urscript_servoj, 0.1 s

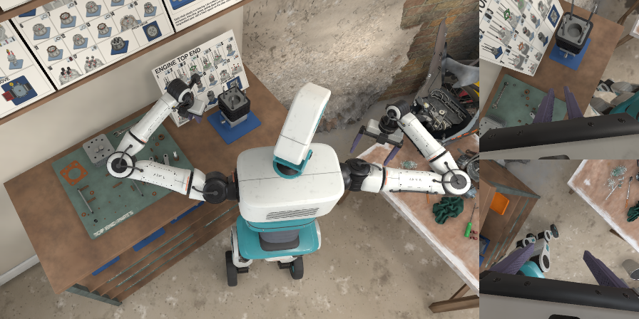R joints 73 109 -56 135 -63 104 -119, 196 -388 179, -18 10 -98, -50 -87 0, 128. L joints 131 74 -99 120 -69 97 22, 378 299 275, 21 -12 -97, -45 -89 1, 25. Torso joints 402. Base. Camera -411 228 1465, 44 -6 -89, -10 -99 2
servoj([1.2660, 1.8971, -0.9732, 2.3479, -1.1008, 1.8227, -2.0818]) # right
rq_move(0) # right
servoj([2.2898, 1.2850, -1.7257, 2.0973, -1.1985, 1.6935, 0.3919]) # left
rq_move(205) # left
set_torso([0.402])
set_base([0.000, 0.000, 0.0000])

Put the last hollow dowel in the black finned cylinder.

servoj([1.2658, 1.8962, -0.9724, 2.3486, -1.1019, 1.8235, -2.0804]) # right
servoj([2.2900, 1.4467, -1.7123, 2.1378, -1.2152, 1.7942, 0.3094]) # left
rq_move(207) # left
set_base([0.000, 0.000, -0.0001])
